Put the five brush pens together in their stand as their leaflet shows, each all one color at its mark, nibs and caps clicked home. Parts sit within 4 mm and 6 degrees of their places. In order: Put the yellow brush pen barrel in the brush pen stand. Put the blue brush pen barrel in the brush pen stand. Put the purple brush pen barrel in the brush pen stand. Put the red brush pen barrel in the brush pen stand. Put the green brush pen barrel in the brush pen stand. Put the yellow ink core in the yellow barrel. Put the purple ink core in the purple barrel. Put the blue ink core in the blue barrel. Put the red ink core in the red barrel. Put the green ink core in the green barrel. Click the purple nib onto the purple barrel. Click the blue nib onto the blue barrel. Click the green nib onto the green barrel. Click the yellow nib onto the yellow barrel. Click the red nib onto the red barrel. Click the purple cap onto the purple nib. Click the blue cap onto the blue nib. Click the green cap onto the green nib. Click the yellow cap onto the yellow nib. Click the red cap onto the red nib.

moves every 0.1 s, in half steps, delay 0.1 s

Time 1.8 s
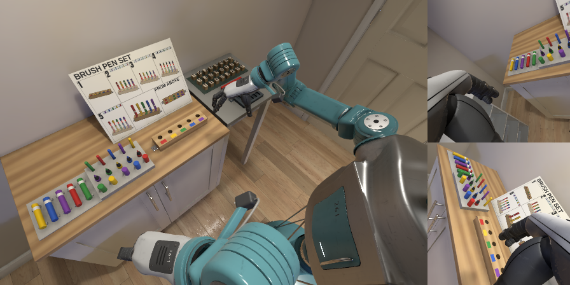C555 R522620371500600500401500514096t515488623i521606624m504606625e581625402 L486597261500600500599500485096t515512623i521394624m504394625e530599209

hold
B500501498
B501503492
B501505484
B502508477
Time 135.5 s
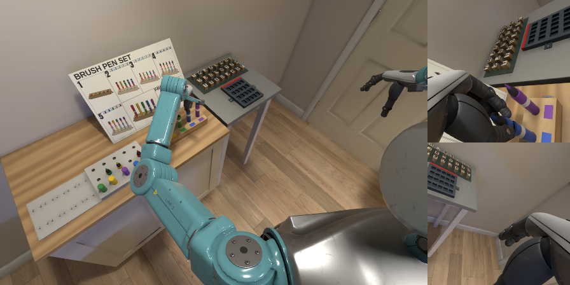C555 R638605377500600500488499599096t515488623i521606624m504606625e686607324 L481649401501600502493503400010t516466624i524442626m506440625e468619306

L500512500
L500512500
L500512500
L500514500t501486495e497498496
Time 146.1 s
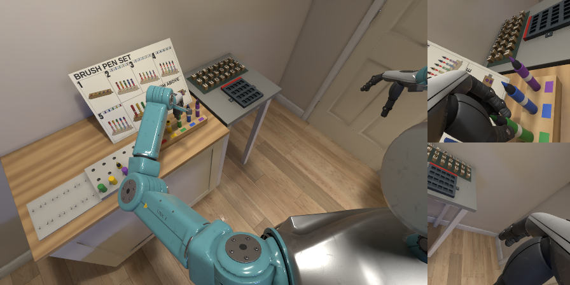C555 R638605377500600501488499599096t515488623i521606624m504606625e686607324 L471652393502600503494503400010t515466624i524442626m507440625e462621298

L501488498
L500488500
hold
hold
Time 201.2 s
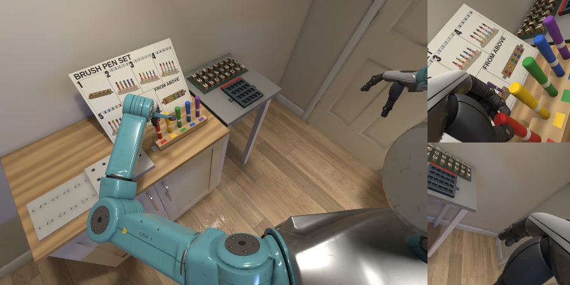C555 R638605376500600501488499599096t515488623i521606624m504606625e686607324 L453645376499600504519504402011t515465624i524439625m506438625e452618281

L500486500i498509497
hold
hold
L500498500
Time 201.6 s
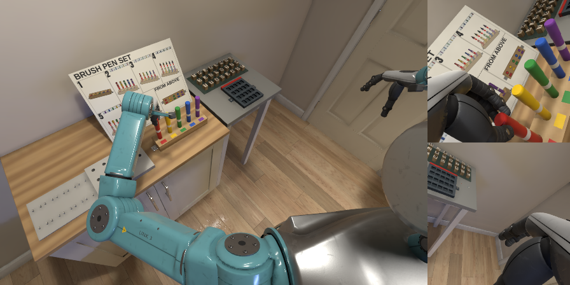C555 R638605377500600500488499599096t515488623i521606624m504606625e686607324 L453643376499600503519504402011t515465624i524439625m506438625e451618282

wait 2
L500506500t501491497i499505498m500505498
L500512500t500499500i500501500m500501500
L500510500t500501500i500499500m500499500
Lt500501500i500498500m500498500
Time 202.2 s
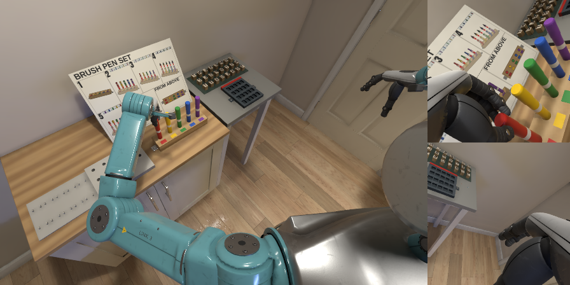C555 R638605377500600501488499599096t515488623i521606624m504606625e686607324 L453644376499600503519504402013t515466624i525439625m506438625e452618281

Lt500501500i500497500m500498500
L500494500t500502500i500497500m500498500
L501474498t500505500i500496500m500496500
L503452495t500503500i499498500m500498500
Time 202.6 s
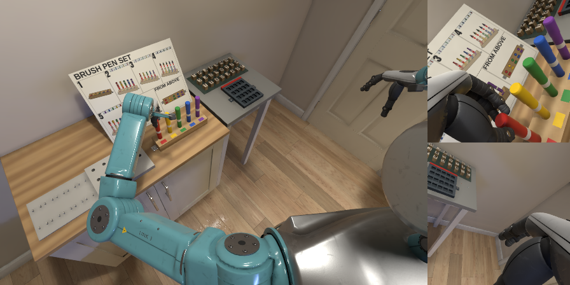C555 R638605377500600500488499599096t515488623i521606624m504606625e686607324 L453644376499600503519504402018t515468624i525436625m506435626e452618281

L514438483t501508500i499494500m500494500
L526432469t501512500i499489500m500489500
L534430459t500517500i500485500m500485500
L538434457t500515500i500486500m500486500
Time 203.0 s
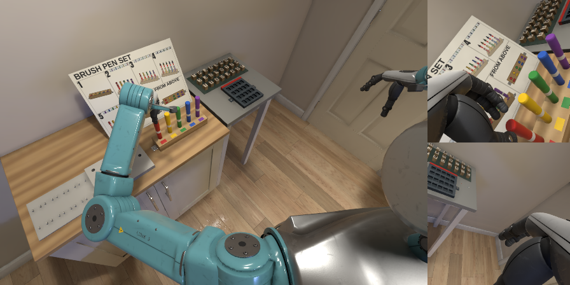C555 R638605377500600500488500599096t515488623i521606624m504606625e686607324 L456632372498600504519504402033t515477624i524429625m506428626e450614281

L525460472
L510486490
hold
hold
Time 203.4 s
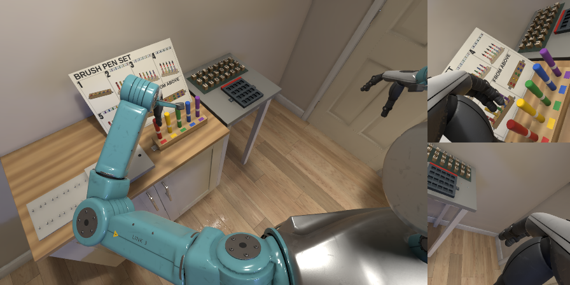C555 R638605376500600501488499599096t515488623i521606624m504606625e686607324 L461623366498600504519504402061t515491624i524415625m506415626e448611280

hold
hold
hold
hold
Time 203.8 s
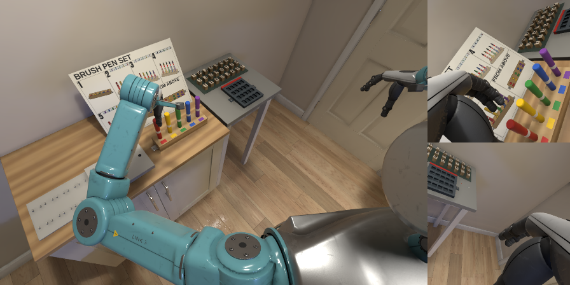C555 R638605377500600500488499599096t515488623i521606624m504606625e686607324 L461623366499600503519504402062t515492624i524415625m506414626e448611280

hold
hold
hold
hold
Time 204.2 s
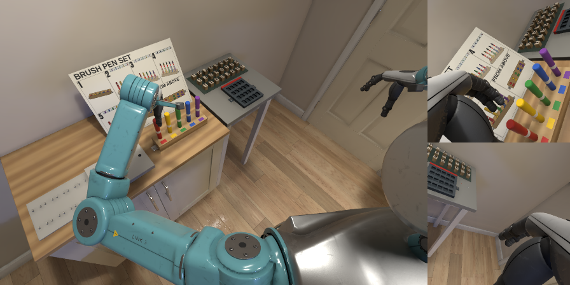C555 R638605377500600500488499599096t515488623i521606624m504606625e686607324 L461623366499600503519504402062t515492624i524415625m506414626e448611280

done
